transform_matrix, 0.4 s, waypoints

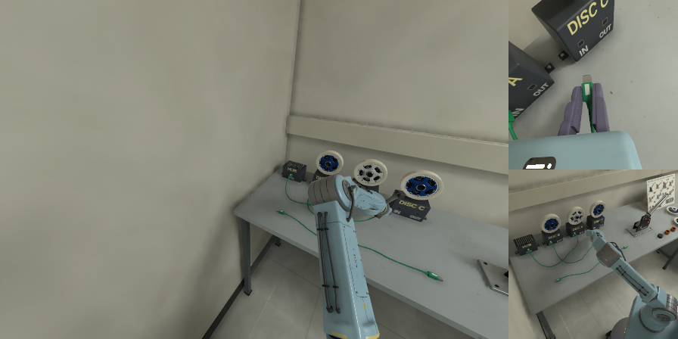R 623 -417 69, 29 -79 -54, -93 -36 1, 15. Base. Camera 31 186 626, 87 1 -50, 1 -100 0
matrix: 0.199 -0.935 0.295 0.623 -0.508 -0.355 -0.785 -0.417 0.838 0.006 -0.545 0.069; gripper: 0.015
base: 0.000 0.000 0.000

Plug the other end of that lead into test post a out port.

matrix: 0.416 -0.646 0.640 0.670 -0.348 -0.764 -0.544 -0.383 0.840 0.003 -0.543 0.056; gripper: 0.000
